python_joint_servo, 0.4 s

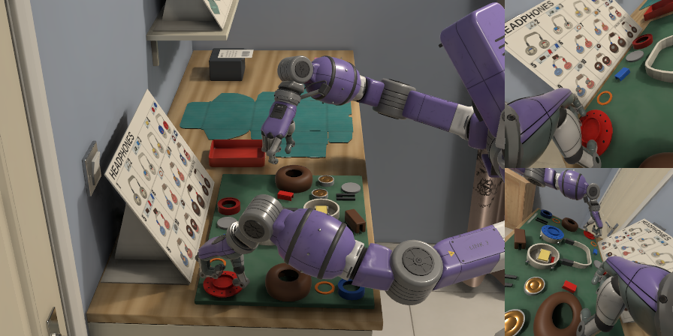R joints 121 41 -63 68 102 -85 -36, 616 -190 93, -1 2 -100, 43 90 1, 32, tips 15 14 108, 16 79 109, 6 44 74, -10 41 66. L joints 115 31 -60 53 75 -70 -9, 720 215 24, 0 0 -100, -89 45 0, 31, tips 15 -15 108, 16 -79 109, 7 -43 74, -10 -40 66. Torso joints 356. Base. Camera 537 1467 988, 8 -87 -48, -100 -8 -3
right.servo_j([2.108, 0.711, -1.096, 1.180, 1.785, -1.476, -0.622])
right.gripper.move(0.032)
right.move_thumb(0.015, 0.014, 0.108)
right.move_index(0.016, 0.079, 0.109)
right.move_middle(0.006, 0.044, 0.074)
right.move_ring(-0.010, 0.041, 0.066)
left.servo_j([2.004, 0.543, -1.050, 0.928, 1.302, -1.230, -0.166])
left.gripper.move(0.031)
left.move_thumb(0.015, -0.015, 0.108)
left.move_index(0.016, -0.079, 0.109)
left.move_middle(0.007, -0.043, 0.074)
left.move_ring(-0.010, -0.040, 0.066)
torso.move(0.356)
base.move(0.000, 0.000, 0.000)

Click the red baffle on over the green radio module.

right.servo_j([2.133, 0.672, -1.082, 0.982, 1.788, -1.558, -0.822])
right.move_index(0.015, 0.079, 0.108)
left.servo_j([1.995, 0.544, -1.050, 0.931, 1.300, -1.223, -0.165])
left.move_thumb(0.015, -0.014, 0.108)
left.move_ring(-0.010, -0.040, 0.065)
